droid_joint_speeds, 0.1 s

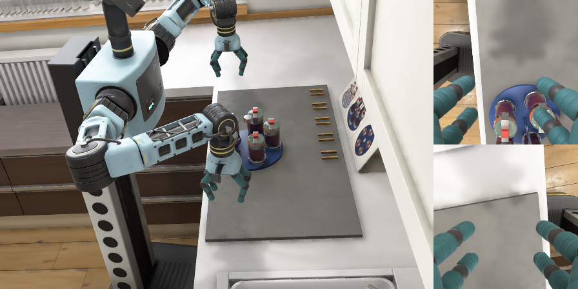R joints -44 107 52 119 104 -90 -139, 402 -313 163, 0 0 -100, -100 0 0, 59, tips 19 -38 131, 19 38 131, -19 38 131, -19 -38 131. L joints 132 73 -107 137 -64 98 73, 309 232 214, 0 0 -100, 99 15 0, 59, tips 18 38 131, 19 -38 131, -19 -38 131, -19 38 131. Torso joints 729. Base. Camera 670 -1290 1064, -22 77 -59, 97 21 -9

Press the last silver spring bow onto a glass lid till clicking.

done
